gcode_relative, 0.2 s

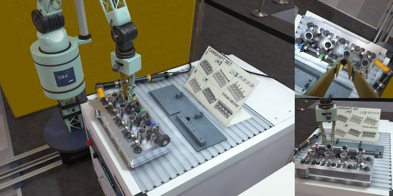R 651 199 196, 0 0 -100, -95 -30 0, 25. Camera 1572 -217 995, -67 39 -63, 50 87 0

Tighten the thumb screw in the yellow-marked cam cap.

G91 G1 X-0.4 Y-0.1 Z-0.7 A0.0 B-0.1 C-17.6 S0.4
